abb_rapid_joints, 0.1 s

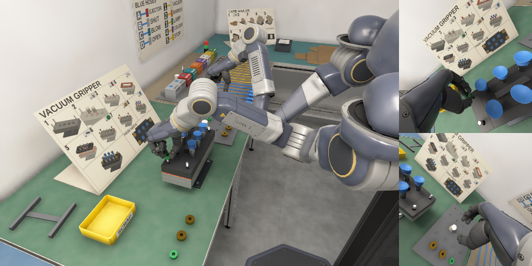R joints -21 50 45 111 -14 -115 -43, 490 -248 993, 1 0 -100, 98 21 1, 32, tips 15 23 124, 24 70 125, 7 70 126, -10 40 66, -21 39 60. L joints -64 57 66 104 -47 -83 -20, 516 95 947, 0 0 -100, -100 -5 0, 9, tips 15 -32 124, 24 -57 125, 6 -57 124, -10 -41 60, -21 -40 55. Torso joints 556. Base. Camera 210 572 1411, 32 -75 -57, -92 -40 0
T_ROB_R: MoveAbsJ [-21.1,49.9,44.6,110.6,-14.4,-115.0,-43.5], vmax, fine, tool0;
T_ROB_R: g_MoveTo 32.4;
T_ROB_R: Set_thumb [15.3,22.9,124.3];
T_ROB_R: Set_index [23.7,70.3,125.0];
T_ROB_R: Set_middle [6.8,70.4,125.6];
T_ROB_R: Set_ring [-10.0,40.0,65.9];
T_ROB_R: Set_little [-21.2,38.9,59.9];
T_ROB_L: MoveAbsJ [-64.4,57.2,66.0,104.4,-46.7,-83.1,-19.8], vmax, fine, tool0;
T_ROB_L: g_MoveTo 9.4;
T_ROB_L: Set_thumb [14.8,-32.3,123.8];
T_ROB_L: Set_index [23.8,-56.7,125.4];
T_ROB_L: Set_middle [6.1,-56.8,124.3];
T_ROB_L: Set_ring [-10.1,-40.8,60.4];
T_ROB_L: Set_little [-21.0,-39.9,54.6];
Set_torso [555.5];
Set_base [0.0,0.0,0.0];

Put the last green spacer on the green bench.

T_ROB_R: g_MoveTo 32.3;
T_ROB_R: Set_thumb [14.6,23.7,124.3];
T_ROB_R: Set_middle [6.8,70.5,125.6];
T_ROB_R: Set_ring [-10.0,40.1,65.5];
T_ROB_R: Set_little [-21.1,38.8,59.9];
T_ROB_L: MoveAbsJ [-64.3,58.5,66.2,104.3,-47.6,-83.1,-20.5], vmax, fine, tool0;
T_ROB_L: g_MoveTo 0.0;
T_ROB_L: Set_thumb [15.0,-36.7,122.8];
T_ROB_L: Set_index [22.6,-52.4,124.3];
T_ROB_L: Set_middle [5.8,-55.2,123.9];
T_ROB_L: Set_ring [-10.4,-41.2,60.2];
T_ROB_L: Set_little [-20.7,-39.9,54.7];
Set_base [-0.1,-0.1,0.0];
